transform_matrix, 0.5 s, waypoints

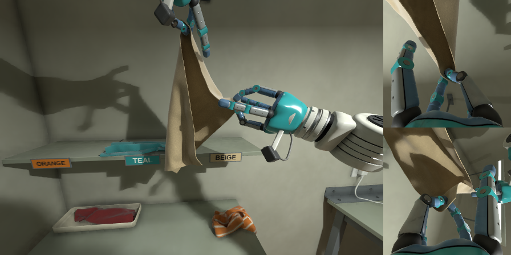R 475 -105 1323, 55 78 28, -19 -21 96, 0, tips 0 -8 120, 83 0 119, 0 5 118, -76 0 122. L 498 9 1485, 94 -9 -32, -11 83 -55, 0, tips 0 3 124, 75 0 122, 0 -4 127, -75 0 122. Base. Head 0 12. Camera 170 -1 1326, 98 0 -21, 0 -100 0
right matrix: -0.811 -0.193 0.553 0.475 0.585 -0.212 0.783 -0.105 -0.033 0.958 0.285 1.323; gripper: 0.000; thumb: 0.000 -0.008 0.120; index: 0.083 0.000 0.119; middle: 0.000 0.005 0.118; ring: -0.076 0.000 0.122
left matrix: -0.317 -0.108 0.942 0.498 -0.549 0.831 -0.089 0.009 -0.773 -0.546 -0.323 1.485; gripper: 0.000; thumb: 0.000 0.003 0.124; index: 0.075 0.000 0.122; middle: 0.000 -0.004 0.127; ring: -0.075 0.000 0.122
base: 0.000 0.000 0.000
head: -0.002 0.211

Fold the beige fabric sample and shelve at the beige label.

right matrix: -0.880 -0.042 0.474 0.493 0.476 -0.067 0.877 -0.163 -0.005 0.997 0.079 1.374; thumb: 0.000 0.013 0.104; index: 0.084 0.000 0.118; middle: 0.000 -0.022 0.094; ring: -0.076 0.000 0.121
left matrix: -0.351 -0.117 0.929 0.502 -0.760 0.615 -0.210 -0.002 -0.547 -0.780 -0.305 1.492; thumb: 0.000 -0.028 0.097; index: 0.076 0.000 0.121; middle: 0.000 0.044 0.082
head: -0.001 0.213
